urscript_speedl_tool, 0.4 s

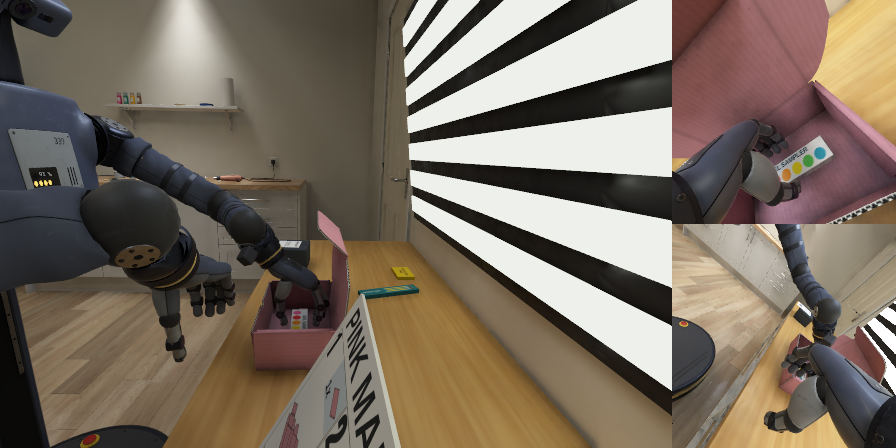R -193 235 388, -1 99 16, -6 -16 99, 69, tips 15 5 124, 21 88 125, 4 88 125, -12 89 121, -28 91 109. L -69 340 601, 0 100 0, -100 0 -7, 51, tips 15 -14 124, 21 -79 126, 4 -80 126, -12 -80 122, -27 -82 109. Base. Camera 376, 0 22 98, 100 -2 0

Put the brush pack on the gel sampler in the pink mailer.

speedl(in_tool([0.000, 0.000, 0.000, 0.00, 0.00, 0.00]), a=5) # right
rq_move(72) # right
set_thumb([0.000, 0.000, 0.000]) # right
set_index([0.000, 0.000, 0.000]) # right
set_middle([0.000, 0.000, 0.000]) # right
set_ring([0.000, 0.000, 0.000]) # right
set_little([0.000, 0.000, 0.000]) # right
speedl(in_tool([-0.040, 0.014, -0.150, 0.13, 0.01, 0.11]), a=5) # left
rq_move(123) # left
set_thumb([0.000, 0.000, 0.000]) # left
set_index([0.000, 0.000, 0.000]) # left
set_middle([0.000, 0.000, 0.000]) # left
set_ring([0.000, 0.000, 0.000]) # left
set_little([0.000, 0.000, 0.000]) # left
set_base([0.000, 0.000, 0.000])
